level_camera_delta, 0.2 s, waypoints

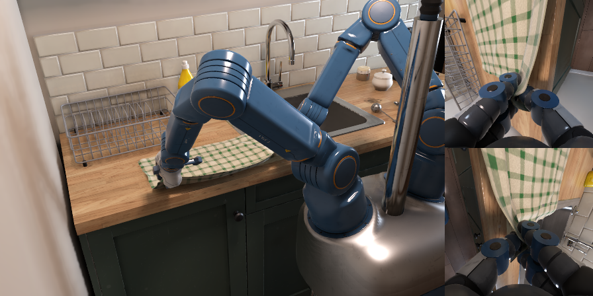R 165 628 1146, -25 76 60, -30 -65 70, 0, tips 0 -4 116, 17 7 119, -19 5 118. L -191 630 990, -25 76 60, 30 65 -70, 0, tips 0 6 116, 18 -5 118, -16 -8 120. Camera 1604, -2 48 88, 100 5 0

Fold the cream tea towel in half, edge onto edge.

R493481516491500496500t500515488i498486492m504489494 L493480516491500496500t500484488i498510494m500514492
